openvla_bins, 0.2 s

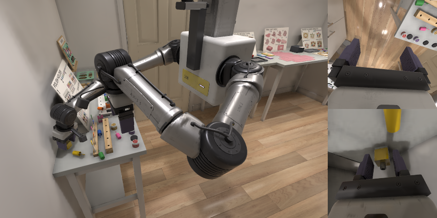R -454 157 807, -25 78 57, -25 52 -82, 46. L -131 31 542, 0 85 53, -47 -47 74, 94. Base. Camera 601, 0 -85 -53

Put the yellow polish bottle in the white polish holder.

128 129 129 128 128 128 66 128 128 128 128 128 128 255 128 128 128
